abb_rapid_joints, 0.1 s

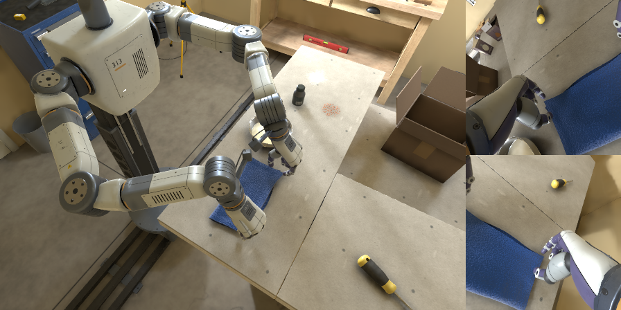R joints 77 32 -64 73 -120 84 -146, 685 -204 1113, -22 0 -98, 98 2 -22, 21, tips 15 22 124, 15 72 125, 6 43 74, -10 41 65, -21 39 59. L joints 90 9 -87 61 -112 79 -125, 681 7 1113, -22 1 -98, -98 -3 22, 21, tips 15 -22 124, 15 -72 125, 6 -44 74, -10 -40 66, -21 -39 59. Torso joints 811. Base. Camera 828 -480 1853, -32 50 -81, 85 53 -1
T_ROB_R: MoveAbsJ [77.2,31.8,-64.3,72.6,-120.3,83.9,-146.2], vmax, fine, tool0;
T_ROB_R: g_MoveTo 21.2;
T_ROB_R: Set_thumb [15.0,21.6,124.4];
T_ROB_R: Set_index [15.2,72.3,125.2];
T_ROB_R: Set_middle [6.2,43.2,74.4];
T_ROB_R: Set_ring [-10.1,41.0,65.1];
T_ROB_R: Set_little [-21.5,39.4,59.1];
T_ROB_L: MoveAbsJ [89.9,8.9,-86.7,61.1,-111.9,79.0,-125.1], vmax, fine, tool0;
T_ROB_L: g_MoveTo 21.1;
T_ROB_L: Set_thumb [14.7,-21.9,124.2];
T_ROB_L: Set_index [15.2,-72.0,125.3];
T_ROB_L: Set_middle [6.3,-44.0,74.1];
T_ROB_L: Set_ring [-10.3,-40.1,66.3];
T_ROB_L: Set_little [-21.2,-39.4,59.1];
Set_torso [810.7];
Set_base [0.0,0.0,0.0];

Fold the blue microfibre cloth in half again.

T_ROB_R: MoveAbsJ [79.6,30.8,-64.3,72.1,-122.5,83.8,-143.2], vmax, fine, tool0;
T_ROB_R: g_MoveTo 21.8;
T_ROB_R: Set_thumb [15.1,21.0,124.4];
T_ROB_R: Set_index [15.0,72.6,125.2];
T_ROB_R: Set_ring [-10.0,40.0,66.0];
T_ROB_R: Set_little [-21.6,39.5,59.4];
T_ROB_L: MoveAbsJ [92.5,8.8,-86.3,60.2,-112.5,78.9,-125.7], vmax, fine, tool0;
T_ROB_L: g_MoveTo 37.0;
T_ROB_L: Set_thumb [14.7,-8.5,124.2];
T_ROB_L: Set_index [15.2,-84.9,125.3];
T_ROB_L: Set_middle [6.2,-43.8,73.5];
T_ROB_L: Set_ring [-10.4,-40.3,65.5];
T_ROB_L: Set_little [-21.5,-39.6,58.4];
Set_base [0.0,0.1,0.0];
